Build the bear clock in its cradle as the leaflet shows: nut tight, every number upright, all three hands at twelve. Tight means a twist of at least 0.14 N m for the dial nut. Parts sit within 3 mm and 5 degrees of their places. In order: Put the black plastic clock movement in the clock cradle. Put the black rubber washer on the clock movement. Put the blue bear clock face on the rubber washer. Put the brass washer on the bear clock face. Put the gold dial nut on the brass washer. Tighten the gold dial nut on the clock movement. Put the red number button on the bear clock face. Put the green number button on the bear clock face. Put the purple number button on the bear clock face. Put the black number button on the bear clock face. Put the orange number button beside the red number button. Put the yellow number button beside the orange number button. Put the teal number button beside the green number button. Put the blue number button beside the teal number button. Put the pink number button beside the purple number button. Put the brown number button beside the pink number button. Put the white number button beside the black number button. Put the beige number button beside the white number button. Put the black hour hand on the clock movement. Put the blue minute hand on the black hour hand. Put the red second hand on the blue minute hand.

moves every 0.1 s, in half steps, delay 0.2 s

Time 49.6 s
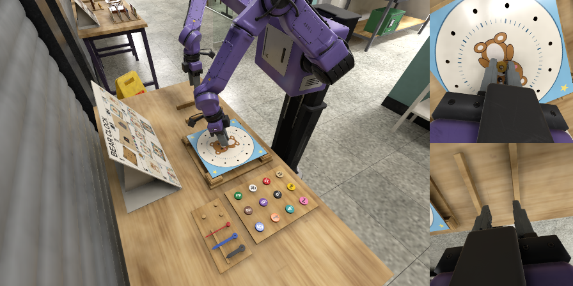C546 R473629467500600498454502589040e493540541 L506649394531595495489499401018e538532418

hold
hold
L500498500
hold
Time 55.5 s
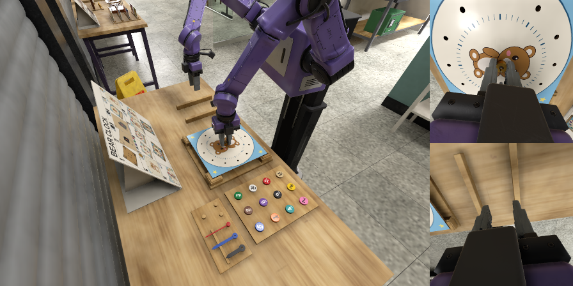C546 R473630467500600498454502589040e493540541 L506650395500600500402500480018e551524391

L500500500502632499500e519530430
L500500500500632500500
L500500500500630500500e522538431
L500500500501630502500
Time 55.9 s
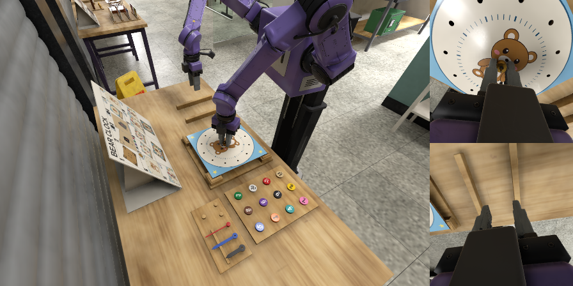C546 R473629467500600498454502589040e493540541 L506650395500600501417499555018e555528379

L500500500503630500500
L500500500503630500500e522544443
L500500500500630500500
L498500501501630502500e519546452
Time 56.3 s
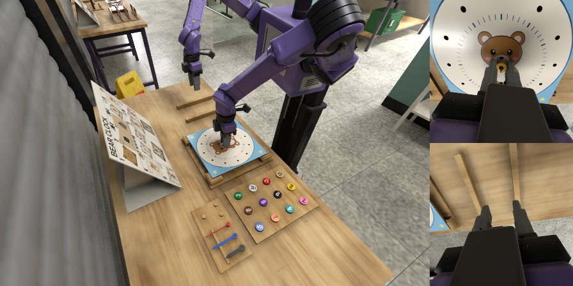C546 R473630467500600498454502589040e493540541 L507650395501600501479499598018e558535368

L498500501501632502500
L500500500503632500500e519548457
L500500500501632502500
L500500500500630500500e515544468
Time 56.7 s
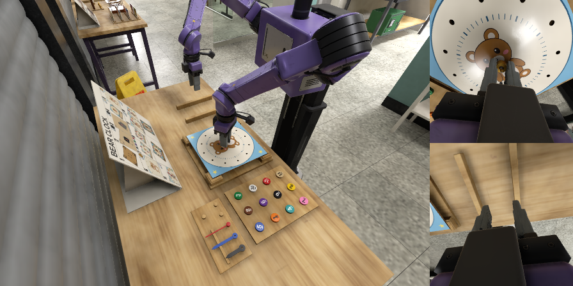C546 R473629467500600498454502589040e493540541 L507650395502600501554499584018e561542360

L498500501500630500500
L500500500500630500500
L500500500503632500500e513536478
L501500502503632500500
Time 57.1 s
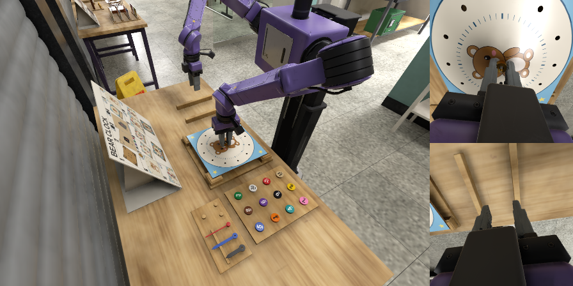C546 R473630467500600498454502589040e493540541 L507650394502600499598498522018e564549354

L501500502501632502500e513534481
L501500502501630502500
L501500502500630500500e508532485
L501500502500632500500
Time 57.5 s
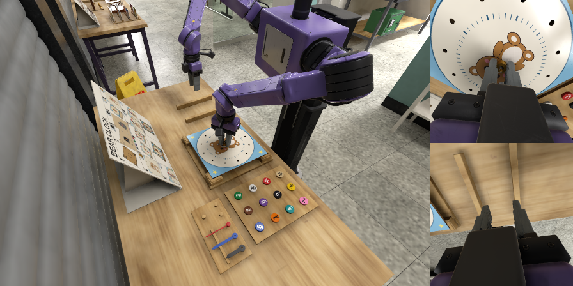C546 R473630467500600498454502589040e493540541 L506650394501600499585499447018e566555351

L500500500500632500500
L500500500502632499500e508528488
L500500500502608499500
L500500500502566499500
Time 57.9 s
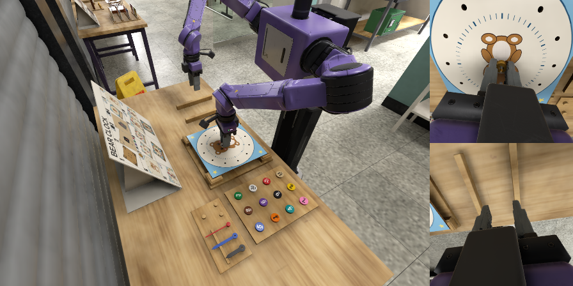C546 R473630467500600498454502589040e493540541 L506650394500600499523499403018e567560349

L500500500501528502500
hold
hold
L500500500500500500500
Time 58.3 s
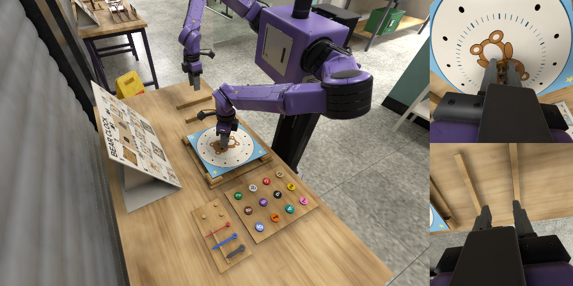C546 R473630467500600498454502589040e493540541 L506650394500600499475499403018e568563348

L500500500500500500515
L500500500500500500512
hold
hold
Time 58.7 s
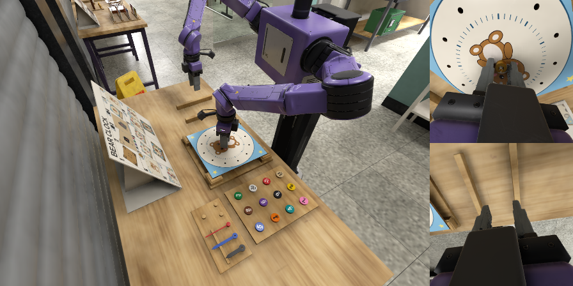C546 R473630467500600498454502589040e493540541 L506650394500600499475499403033e568563348

L501500502500492500500
L501500502500456500500
L501500502500412500500
L500498500499380498500e494478508
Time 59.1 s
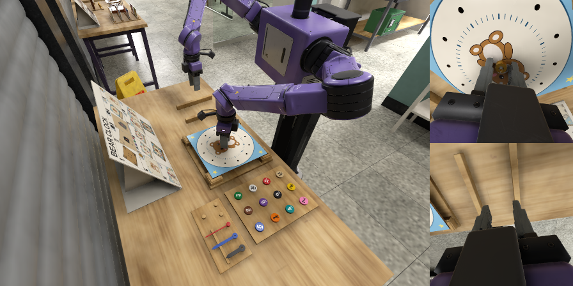C546 R473630467500600498454502589040e493540541 L506650394500600499477499403030e568563348

L500498500499368498500
L500498500499366498500
L500500500500364500500e493468514
L500500500500364500500e493470514
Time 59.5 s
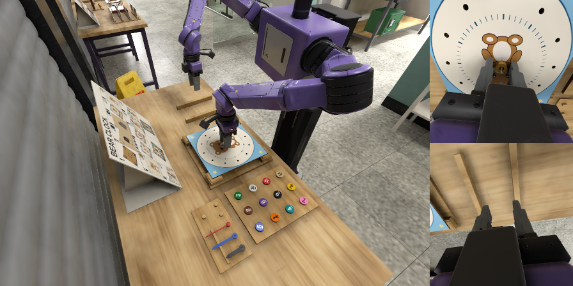C546 R473630467500600498454502589040e493540541 L506650394501600499543499410030e567560349

L501500502500364500500
L501498502499364498500e489468518
L500498500499364498500
L500498500499364498500e487466522
